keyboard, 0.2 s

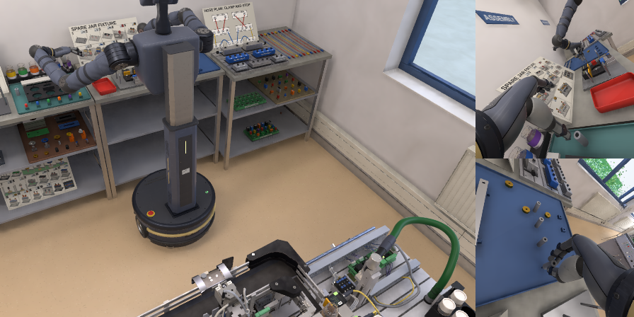R -396 1179 2303, 0 100 0, 100 0 -6, 7, tips 16 35 124, 24 57 125, 6 57 125, -10 40 59, -21 39 53. L -853 1105 2038, 33 86 38, -56 50 -66, 96, tips 15 12 123, 21 -106 124, 4 -106 125, -13 -107 122, -28 -104 102. Base. Camera 1247, 5 65 76, 100 -8 0

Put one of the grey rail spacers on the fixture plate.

R> a5 r34 s5 x7 ring 0 1 0
